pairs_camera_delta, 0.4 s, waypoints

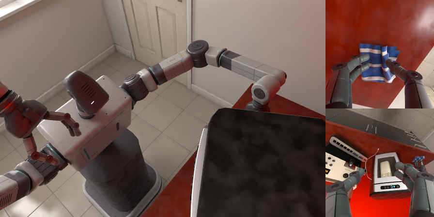R -253 95 603, 55 65 53, 36 -76 55, 69, tips 0 -44 146, 12 43 146, -12 43 147. L 401 72 1050, 10 62 78, -91 -25 32, 36, tips 0 21 146, 12 -31 147, -12 -32 147. Camera 1868, -9 -62 -78

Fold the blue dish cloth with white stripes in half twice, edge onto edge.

R: position x=+0 y=-1 z=+0 rotation rx=+0.0 ry=+0.0 rz=+0.0 grip=+1 thumb thumb_x=+0 thumb_y=+0 thumb_z=+0 index index_x=+0 index_y=+0 index_z=+0 middle middle_x=+0 middle_y=+0 middle_z=+0 | L: position x=+2 y=+17 z=+12 rotation rx=-0.2 ry=+0.7 rz=+0.5 grip=-1 thumb thumb_x=+0 thumb_y=+0 thumb_z=+0 index index_x=+0 index_y=+0 index_z=+0 middle middle_x=+0 middle_y=+0 middle_z=+0
